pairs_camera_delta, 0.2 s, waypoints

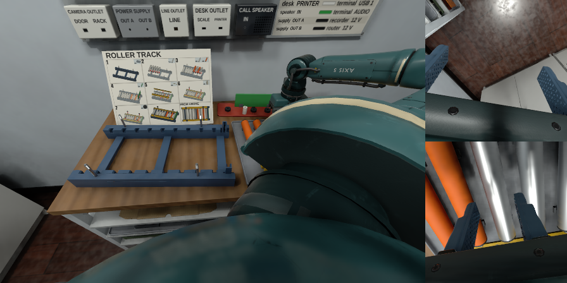R 252 -63 599, -1 71 71, 100 -5 6, 44. L -528 194 86, 0 70 71, -65 54 -53, 110. Base. Head -50 45. Camera 454, 0 -70 -71

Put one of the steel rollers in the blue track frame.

R: position x=+0 y=+19 z=+20 rotation rx=+0.1 ry=+0.0 rz=+0.0 | L: position x=+0 y=+0 z=+0 | base forward=+0 left=+0 turn_left=+0.0 | head pan=+0.1 tilt=+0.0
